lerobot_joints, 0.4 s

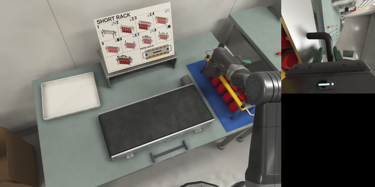R joints 27 62 54 99 -67 22, 592 -488 239, -16 -94 -31, -5 -30 95, 36. Torso joints 467. Base. Camera 304 332 1082, 43 -26 -87, -51 -86 1
{"j1.pos": 27.1, "j2.pos": 62.4, "j3.pos": 53.7, "j4.pos": 99.5, "j5.pos": -66.9, "j6.pos": 21.6, "grip.pos": 32, "t1.pos": 466.8, "forward.pos": 0.0, "left.pos": 0.0, "turn_left.pos": 0.0}

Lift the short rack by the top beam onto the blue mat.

{"j1.pos": 26.8, "j2.pos": 62.0, "j3.pos": 54.1, "j4.pos": 99.6, "j5.pos": -67.2, "j6.pos": 21.7, "grip.pos": 32, "t1.pos": 466.8, "forward.pos": 0.0, "left.pos": 0.0, "turn_left.pos": 0.0}
